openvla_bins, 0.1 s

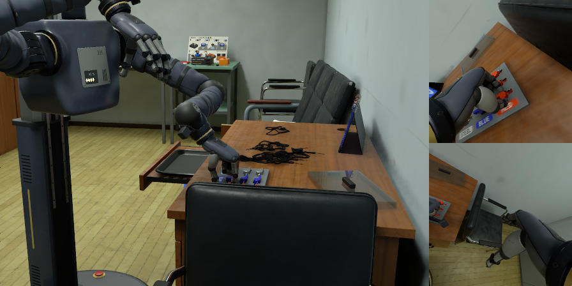R -156 -156 1104, -1 97 24, 89 12 -45, 96, tips 15 -12 123, 21 106 124, 4 106 125, -13 107 122, -28 104 102. L 30 116 1377, 3 96 27, -97 -3 23, 11, tips 15 -28 124, 15 -62 126, 6 -45 64, -10 -42 57, -22 -41 52. Base. Camera 1234, 1 -97 -24

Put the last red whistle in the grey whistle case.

128 128 128 128 128 128 255 128 128 128 128 128 128 128 128 128 128 128 128 128 128 128 128 128 128 128 128 128 49 128 129 128 128 126 128 128 128 130 128 128 129 128 128 129 128 128 128
